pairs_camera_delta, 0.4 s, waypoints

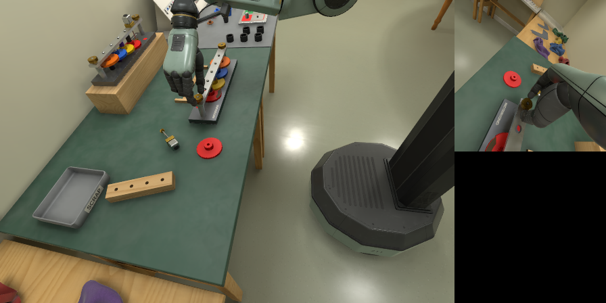R -86 -161 643, 15 61 78, -32 78 -54, 17, tips 19 30 149, 20 83 150, 8 51 86, -13 48 79. Base. Camera 1310, -15 -61 -78

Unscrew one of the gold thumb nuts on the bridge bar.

position x=+1 y=+1 z=-1 rotation rx=+4.9 ry=+20.5 rz=+26.1 grip=-1 thumb thumb_x=+0 thumb_y=+0 thumb_z=+0 index index_x=+0 index_y=-1 index_z=+0 middle middle_x=+0 middle_y=+1 middle_z=+4 ring ring_x=+0 ring_y=+0 ring_z=+1 | base forward=+0 left=+0 turn_left=+0.0
